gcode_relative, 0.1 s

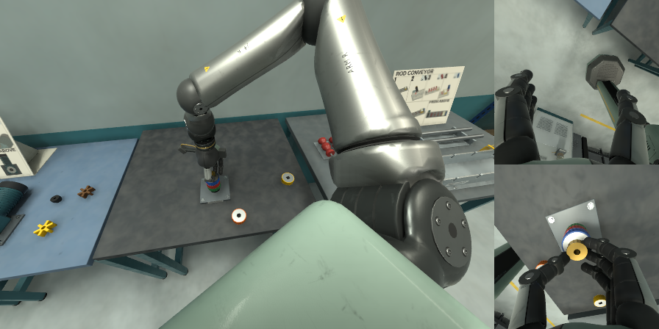R 481 -159 113, 0 0 -100, 75 -66 0, 22, tips 0 -19 144, 23 19 146, 0 21 146, -23 13 145. L 344 443 354, 0 0 -100, 0 -100 0, 126, tips 0 76 145, 23 -74 147, 0 -74 147, -23 -74 147. Base. Head -36 50. Camera 116 -44 601, 52 -38 -77, -59 -81 0

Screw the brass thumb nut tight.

T1 G91 G1 X-0.6 Y0.4 Z0.3 A0.0 B0.2 C-11.7 S5.7
T1 M100 (thumb) 0.0 2.4 -1.6
T1 M100 (index) 0.0 -2.2 -0.4
T1 M100 (middle) 0.0 -1.9 -1.2
T1 M100 (ring) 0.0 -1.2 -0.3
